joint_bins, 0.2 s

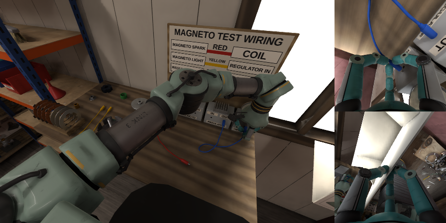R joints 157 64 -134 80 -128 148 -49, 389 -525 322, 0 0 -100, -100 2 0, 0, tips 0 -11 146, 4 2 146, -5 2 145. L joints 95 -13 -103 48 -110 96 90, 577 -123 42, 8 0 -100, 51 86 4, 10, tips 0 13 132, 11 -6 131, -9 -8 132. Torso joints 305. Base. Head 23 42. Camera 104 28 507, 69 29 -67, 38 -92 0

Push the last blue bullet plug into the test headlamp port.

128 128 128 128 128 128 128 61 128 128 128 128 128 128 128 128 128 126 133 128 143 122 120 143 0 128 128 128 129 127 129 128 128 128 128 128 128 128 128 128
